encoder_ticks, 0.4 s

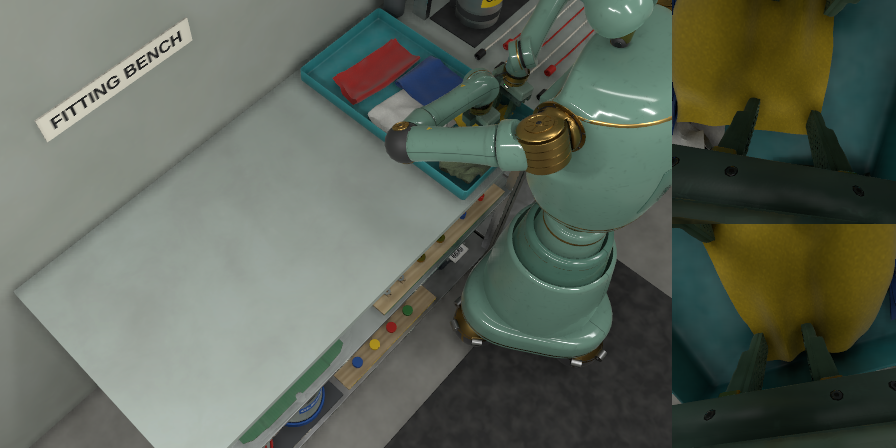R joints 86 29 -113 124 84 -84 45, 356 -84 779, 1 6 -100, 99 -14 0, 36. L joints 74 25 -99 118 84 -87 24, 364 20 781, -2 -19 -98, -99 14 0, 49. Torso joints 288. Base. Camera -154 1151 2330, 33 -36 -87, -73 -68 1
3021,2377,767,3460,3000,1095,2555,36,2891,2329,922,3385,3004,1057,2321,49,288,0,0,2048

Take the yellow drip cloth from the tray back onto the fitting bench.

3019,2382,770,3454,2997,1101,2543,30,2892,2326,922,3374,3009,1058,2314,43,288,0,0,2048
